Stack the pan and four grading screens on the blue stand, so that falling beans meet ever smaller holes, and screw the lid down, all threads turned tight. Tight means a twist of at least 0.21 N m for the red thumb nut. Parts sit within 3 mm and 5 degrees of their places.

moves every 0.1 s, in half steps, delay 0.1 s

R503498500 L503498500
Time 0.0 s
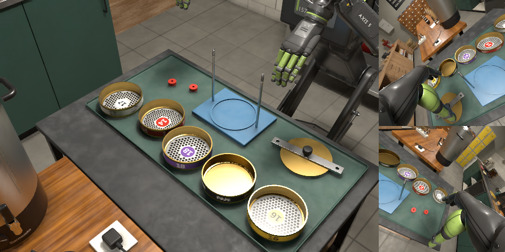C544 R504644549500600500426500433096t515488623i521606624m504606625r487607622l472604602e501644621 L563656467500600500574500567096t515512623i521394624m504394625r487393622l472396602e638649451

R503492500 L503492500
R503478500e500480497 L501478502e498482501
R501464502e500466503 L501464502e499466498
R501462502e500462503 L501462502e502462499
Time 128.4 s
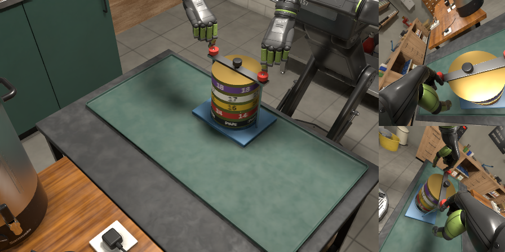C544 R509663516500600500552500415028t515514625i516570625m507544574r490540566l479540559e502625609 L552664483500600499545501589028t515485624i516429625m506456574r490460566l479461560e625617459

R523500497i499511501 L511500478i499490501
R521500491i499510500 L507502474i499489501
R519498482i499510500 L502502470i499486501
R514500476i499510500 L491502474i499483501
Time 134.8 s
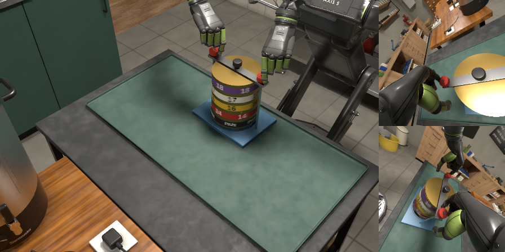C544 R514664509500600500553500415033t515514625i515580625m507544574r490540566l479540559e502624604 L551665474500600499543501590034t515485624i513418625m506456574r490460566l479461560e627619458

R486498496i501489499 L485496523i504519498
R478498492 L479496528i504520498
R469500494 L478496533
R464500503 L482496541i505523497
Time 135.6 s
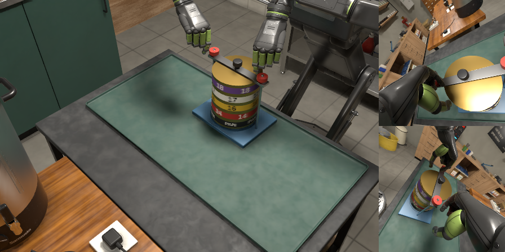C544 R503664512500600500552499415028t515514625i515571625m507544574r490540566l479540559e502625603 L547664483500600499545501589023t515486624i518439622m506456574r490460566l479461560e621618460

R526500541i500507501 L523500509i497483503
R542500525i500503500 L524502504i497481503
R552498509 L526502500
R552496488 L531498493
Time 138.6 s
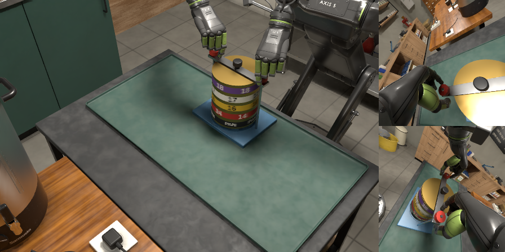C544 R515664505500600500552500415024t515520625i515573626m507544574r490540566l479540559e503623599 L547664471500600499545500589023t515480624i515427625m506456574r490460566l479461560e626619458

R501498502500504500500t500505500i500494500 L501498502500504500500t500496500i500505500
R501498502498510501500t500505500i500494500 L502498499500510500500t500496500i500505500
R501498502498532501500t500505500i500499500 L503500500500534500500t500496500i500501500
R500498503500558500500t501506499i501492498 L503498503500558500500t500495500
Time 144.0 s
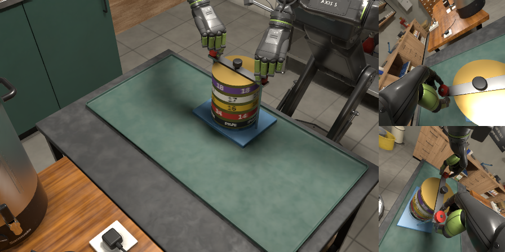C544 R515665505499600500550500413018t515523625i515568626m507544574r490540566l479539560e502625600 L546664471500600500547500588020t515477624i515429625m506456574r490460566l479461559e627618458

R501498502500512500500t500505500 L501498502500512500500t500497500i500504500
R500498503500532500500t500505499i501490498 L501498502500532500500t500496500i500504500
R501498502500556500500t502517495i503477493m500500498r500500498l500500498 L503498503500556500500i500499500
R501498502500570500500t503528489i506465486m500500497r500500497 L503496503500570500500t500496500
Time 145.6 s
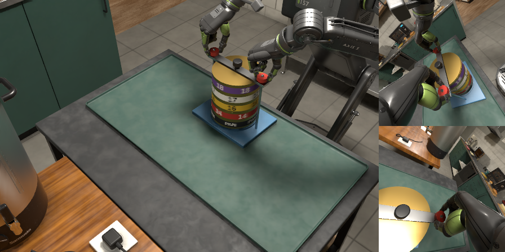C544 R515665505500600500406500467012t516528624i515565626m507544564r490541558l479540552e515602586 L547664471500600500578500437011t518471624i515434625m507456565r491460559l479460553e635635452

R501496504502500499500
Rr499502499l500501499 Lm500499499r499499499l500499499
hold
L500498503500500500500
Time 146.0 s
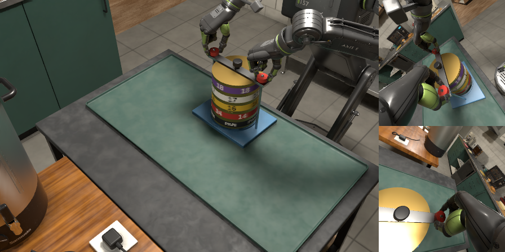C544 R515665505500600500405500469012t516528624i515565626m507545562r490542556l478541551e515601586 L547664471500600500577500436011t518471624i515434625m507456564r490459557l479460552e635635452

Lt498469487r500499499l500499499
hold
hold
R503496503500490500500t501527490i506468487 L498498501500492500500t499473490i505528489
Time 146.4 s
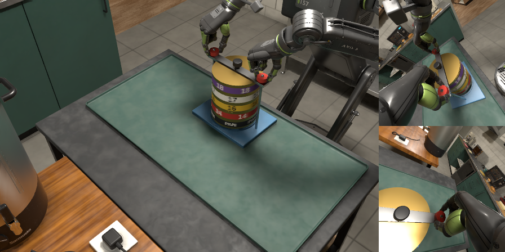C544 R515665505500600500405500469012t516528624i515565626m507545562r490543556l478542551e515601586 L547664471500600500576500436011t517471624i515435625m507455563r490458556l478458551e635635452

R501496504500478500500t500512497i502486496 L498498501499478498500t500488497i502512497
R501496504502450499500t500499500i500501500 L497498500499448498500t501500500i501499500
R503498503502422499500t500497500i500503500e468524559 L497498500500422500500t501503500i501497500
R503498503500408500500t499495500i500504500 L500498500500408500500t500504500i500496500
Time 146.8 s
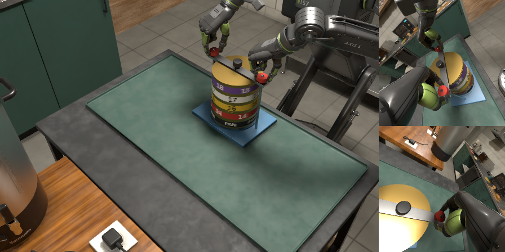C544 R515665505500600500409500458013t517527624i515566626m507545562r490543556l478542551e513603590 L547664471501600500583499445013t516472624i515434625m507455563r490458556l478458551e638634452

R503498503500406500500t498488500i500511499m500499504r500499504l500499503 L501498502500406500500t499511500i499489500m500501504r500500503l500500502
R500498503500408500500t499491500i501511499m500498507 L501498502500408500500t498510500i499489500m500501507r500501504l501502505
R498496501499410498500i500507499m499499508r500498507l501498506 L500498503500410500500t499506500i500495500m500502507r500503505l500502503e482462510
R500496500499412498500i500501500m499499507r500500504l500499503 L500496503498414501500t499502500m499500506r500501506l501502505
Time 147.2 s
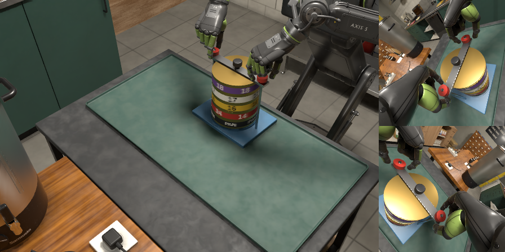C544 R515665506499600502461501408028t515518624i515577625m507544566r490542559l478541553e506611602 L547665471501600500599499516027t516482624i515423625m507456567r490458558l478459553e642628452

R501498502497414500500i500498500r500501503l500500503e482560500 L500496503498414501500t499500500i500502500m499500504l500500503
R500498503497414500500t499500500m500500503r500500502l500500502 L503498503500412500500m500499503r500499503l500500503
R500500503500412500500r500500502 L503498503500410500500r500500502l500500502
R503498503500434500500t500501500 L501496502500436500500m500500501
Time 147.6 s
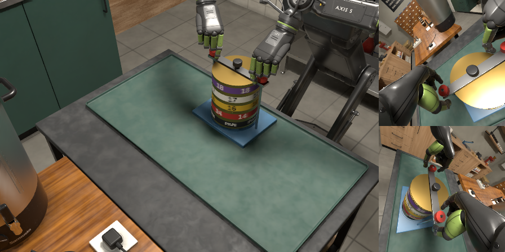C544 R515664506499600500524501403029t515516624i515577625m506543573r490542563l478540557e502623603 L546664471500600500570500572029t515484624i515423625m506457573r490459564l478460557e633621455

R503496503500470500500r500499501l501500501 L500496500500472500500
R504496505r500499501 Lr500500501l501500501
hold
Rr500499501l500499501
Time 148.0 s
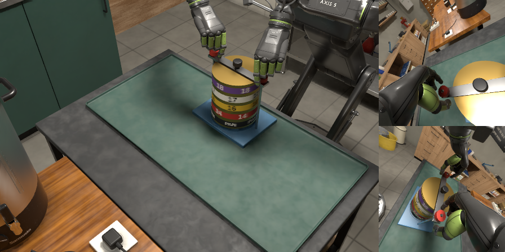C544 R514664506499600500551501414029t515517624i515577625m506543574r490541565l479540558e502627599 L546664471499600500546500589028t515483624i515423625m506457574r490460566l478460559e627619458

L501498502
hold
hold
R502498499t500504500i500495500 L503500503t500495500i500505500
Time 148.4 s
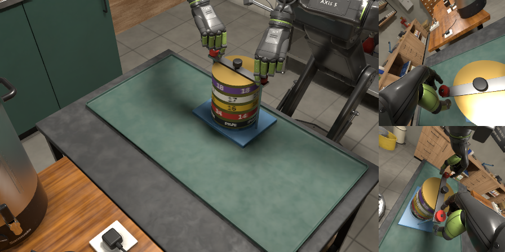C544 R514664506499600500551501414028t515517624i515577625m506543574r490540566l478539559e502627599 L546664471500600500546500589028t515483624i515423625m506457574r490460566l479460559e627619458

R502498496 L505502503
Rt500504500i500495500 Lt500495500
R502498499500502500500t500503500i500495500 Lt500496500i500504500
R501498502t500503500 L503498500500502500500t500496500i500504500
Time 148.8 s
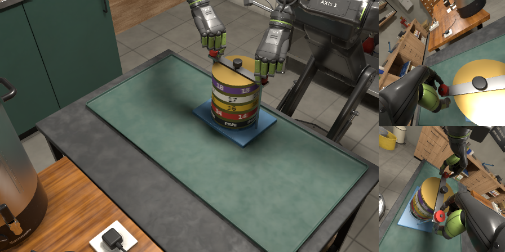C544 R514664506499600501551501414023t515520624i515573625m506543574r490540566l478539559e502627599 L546665471500600500546500589022t515479624i515427625m506457574r490460566l479460559e627619458

R501498502500502500500t500503500i500495500 Lt500496500i500504500
R501498502500504500500t500503500i500495500 L501498502498504501500t500496500i500505500
R501498502498510501500t500504500i500495500 L501498502498510501500t500496500i499500500
R503496503498532501500i500501500 L501498502500534500500t500496500i500499500e526502491
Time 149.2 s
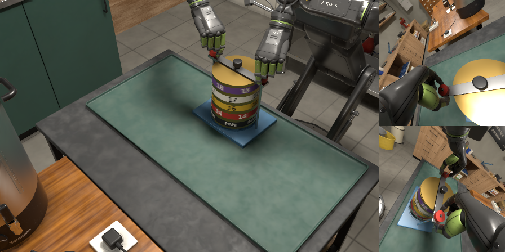C544 R514664505499600501549501413018t515523624i515569625m506543574r490540566l478539559e502627599 L546665471500600500547500588017t515475624i515430625m506457574r490460566l479460559e627619457

R501496504500556500500t500502500i500496499 L503498503500556500500t500495499i501506499
R503498503500572500500t501512497i502485496m500500499r500501498l501500499 L504498502500570500500t501483495i503519495m500500498r500500498l500500498
R501498502500578500500t502524492i504472490m500500497r500500497l501500497e510454515 L504498499500578500500t502472489i504530489m500500497r500500497
R501498502500578500500t503530488i505466485 L503498500500580500500t503469487i505533486m500500497l500500497
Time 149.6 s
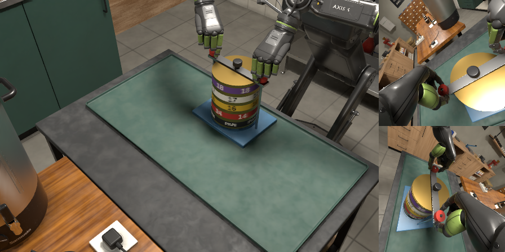C544 R514664506499600501515501401014t515527624i515568626m506543574r490540566l478539559e502622604 L546665471500600500576500565012t516471624i515432625m506457573r490460566l479460559e635622454

R501496502500580500500i505467486m500500497r500500497 L501498502500580500500t502469487i506533486m500500497r500500497
R503496503500580500500t503530488m500500497r500500497l501501497 L501498502500580500500m500500497r500500497l501500498
R501496502498580501500t503527490i503470488m500500497 L501498502501580502500m500500497r500500497l501499498
R501496502498580501500t503520494i502477492m500500497r500500497e525460451 L501498502500580500500m500500497r500500497l501499498
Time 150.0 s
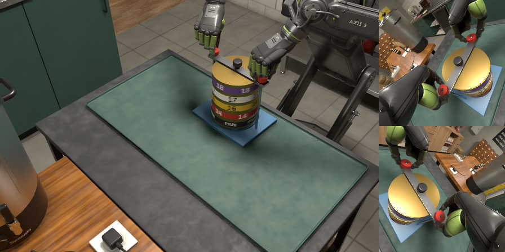C544 R514664506500600501457501409012t515528624i517566625m506544570r490540562l479539556e505613602 L547665471500600500599500511010t516470624i516433625m506457569r490460562l479460556e643628452

R501496502500582500500t502513497i501484496m500500497r500501497l500500498 L500498503500580500500
R501496502500582500500m500500497l500500498 L500498503500582500500t504469487m500500497r500499497l500500498
R501498502500574500500m500500497r500501497l500500498e529476438 L500498503500576500500e456516510
R501498504500546500500t502518495i503481494l500501498 L501498504500548500500m500499497r500499498l500500498
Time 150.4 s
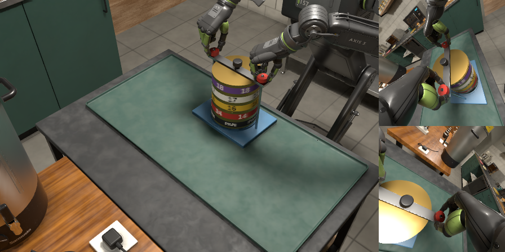C544 R514664505500600501414500449013t515527624i515566626m506544566r490541558l479540553e511606591 L547665471500600500589500454010t515470624i517433625m506457566r490459559l479459554e639634451

R501498504500518500500t503522493i504478492m500501498r500501498
Rt502520494i503480493 Lr499499498l500499499
Rt502515496i502485496r499501499l500501499
Rm500501499r499502499
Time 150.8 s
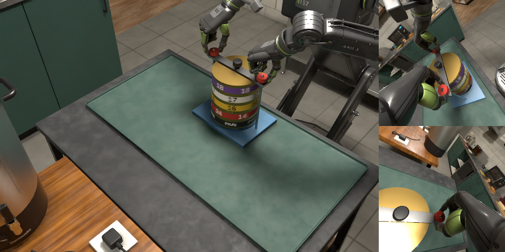C544 R514664505500600501405500468013t515527624i516565626m506544563r490542556l479541551e514604586 L547665471500600500577500436011t515471624i517434625m506456563r490458557l479459552e636635452

Rl500501500
Ri502485495
R501498504
hold
hold
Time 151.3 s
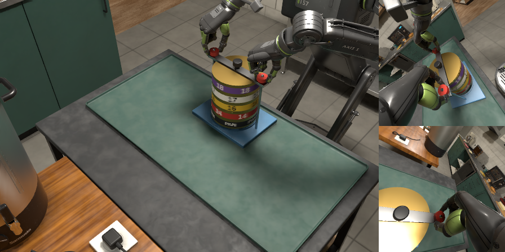C544 R514664505500600501405500468014t516527624i515566626m506545562r490543556l478542551e513604586 L547665471500600500577500436011t515470624i517434625m506456563r490458556l478459551e636635452

R501496504500492500500t501511497i502488497 L501498504500494500500t504476491i503525491r500499500
R501496504500480500500t500504499i500496499 L501498504500480500500t501491498i500509498
R501498504500452500500t500499500i500501500 L501498504499450498500t500501500i499499500r500501500
R501498504499424498500t499497500i500503500 L501498504497424500500t501503500i499497500r500501500
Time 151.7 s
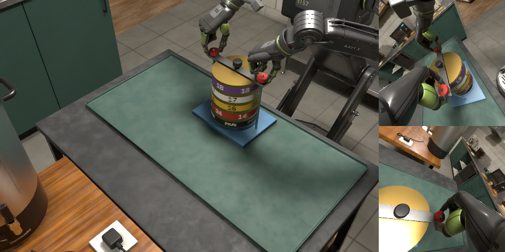C544 R514664505500600501408500462014t517527624i515566626m506545562r490543556l478542551e513604588 L547665470500600501581500442011t515471624i519433625m506456563r490457556l478459551e637634452

R501498504499410498500t499494500i500505500e469534567 L500498503498410501500t501505500i500495500e533466499
R500498503500408500500t499490500i501510500m500499505r500498504l500498504 L500498503500410500500t501513500i499489500m500501505r500501502l500501501
R500498503500410500500t499493500i501510499m500498507l500499503 L500496503501410502500t501513500m500501507r500501506l501502506
R498498501499412498500i500505499m500499508r500498507l501498506 L498498501500412503500t500507500i498496500m500501507
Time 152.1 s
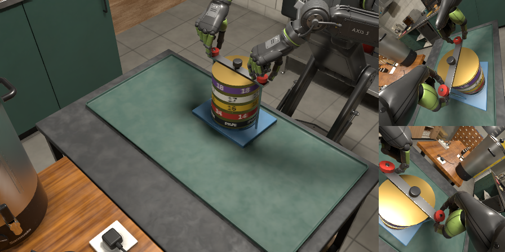C544 R515664506500600502447501415023t516521624i515573626m506545563r490543556l478542551e507611600 L547665471501600500600499499021t515477624i517427626m506456564r490459557l478459552e643628452

R500498500499412498500i499500500m500499507r500500504l501500503 L498498501498412501500t500501500m500500506l500501503
R500498500497414500500i500498500m500500505r500500502l500500503e487544500 L501498502500412500500r500500502l500500502e450464518
R501500502498412501500r500500502l500500502 L500496503500410500500m500499503r500500502l500500502
R503500503500412500500 L503498503500410500500t500499500r500500502
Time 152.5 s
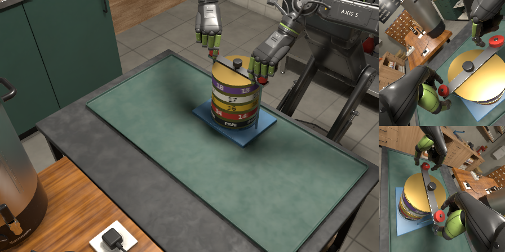C544 R514664506500600501501501400028t515517624i515578625m506543572r490541562l478540556e503621604 L546665471500600500585500553029t515484624i515423626m506457572r490460562l479461557e637621454

R504500502500436500500r500500502 L501496504500438500500m500500501r500500502l500500502
R504498502499472498500r500500502l501500501 L501494504499474498500r500500502
hold
hold
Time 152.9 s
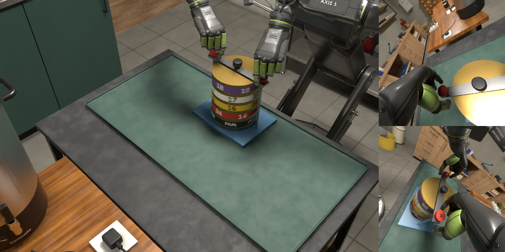C544 R514665506500600500551500414028t515517624i515576625m506544574r490541565l478540558e502627599 L546664471499600499547501588029t515483624i515423626m506456574r490460565l478461559e627618458

R503498503r500499501l500499501
hold
hold
hold
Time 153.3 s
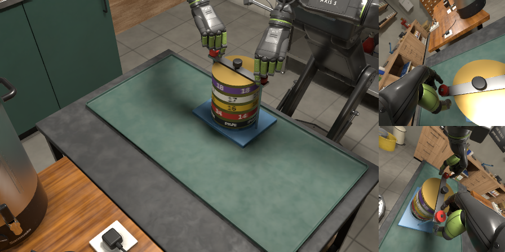C544 R515664506500600500551500414028t515517624i515576625m506544574r490540566l478539560e502627599 L546664471500600499547501588029t515483624i515423626m506457574r490460566l478461560e627617458

R503498500
R504498499
hold
hold
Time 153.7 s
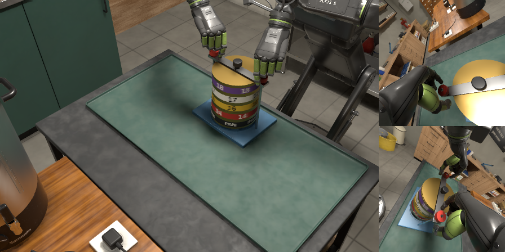C544 R515665506500600500551500414028t515517624i515576625m506544574r490540566l478539560e502627599 L546664471500600499547501588029t515483624i515423626m506457574r490460566l478461560e627617458

hold
R498496501t500505500i500496500 L503498497t500495500i500506500
R498496501500502500500 L505498496
Li500506500
Rt500504500i500497500 L503498500500502500500t500496500i500506500
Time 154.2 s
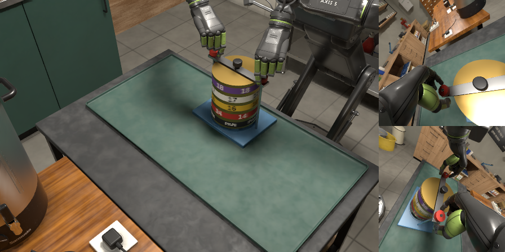C544 R514664506500600500550500413022t515521624i515573625m506544574r490540566l478539560e502627599 L546664471500600499547501588022t516479624i515428626m506457574r490460566l478461560e627618458

R501496502500502500500i500497500 L503498500t499496500i500506500
Rt500503500i500497500 L503498500500502500500t499496500i500506500
R501498502500504500500t500503500i500497500 L503498500500504500500t500496500
R503498503500510500500t500504500i500497500 L501498502500512500500t500495500i500501499
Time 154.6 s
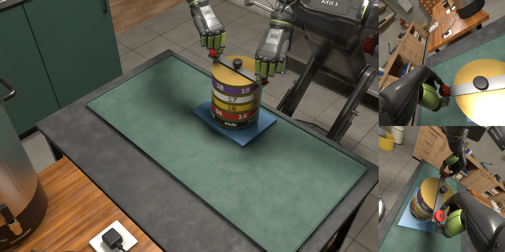C544 R514664506500600500549500413018t515524624i516570625m506544574r490540566l478539560e502627599 L546664471500600499548500588016t515475625i515433626m506457574r490460566l478461560e627618458

R503498503501532502500t500504500i500501500e501480517 L503498503500532500500t500495500e526504491
R501498502501556502500t500504500 L503498503500556500500t500493498i501510497
R501498502498570501500t500504500 L503498500500570500500t501482494i503524493m500500497r500500498l501500498
R503498500498576501500t500499500 L503498500500576500500t502471488i506535486r500500497
